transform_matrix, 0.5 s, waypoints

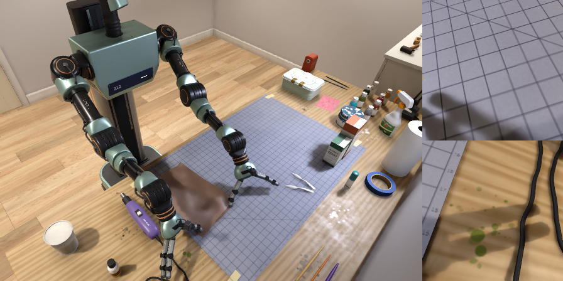R 806 -278 23, 60 -4 -80, 26 -94 24, 126, tips 0 -102 126, 12 102 128, -12 101 129. L 819 69 12, 67 -12 -73, -31 -94 -13, 126, tips 0 102 125, 12 -102 129, -12 -102 129. Camera 1114 -515 916, -49 52 -70, 70 71 4
right matrix: 0.754 0.259 0.604 0.806 0.351 -0.935 -0.038 -0.278 0.555 0.241 -0.796 0.023; gripper: 0.126; thumb: 0.000 -0.102 0.126; index: 0.012 0.102 0.128; middle: -0.012 0.101 0.129
left matrix: 0.671 -0.312 0.673 0.819 -0.318 -0.941 -0.120 0.069 0.670 -0.133 -0.730 0.012; gripper: 0.126; thumb: 0.000 0.102 0.125; index: 0.012 -0.102 0.129; middle: -0.012 -0.102 0.129

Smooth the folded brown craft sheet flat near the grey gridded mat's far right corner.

right matrix: 0.754 0.259 0.603 0.807 0.354 -0.934 -0.041 -0.283 0.553 0.245 -0.796 0.020; thumb: 0.000 -0.103 0.125; middle: -0.012 0.102 0.128
left matrix: 0.670 -0.308 0.675 0.818 -0.333 -0.938 -0.098 0.070 0.664 -0.159 -0.731 0.006; thumb: 0.000 0.102 0.127; index: 0.012 -0.103 0.128; middle: -0.012 -0.102 0.128
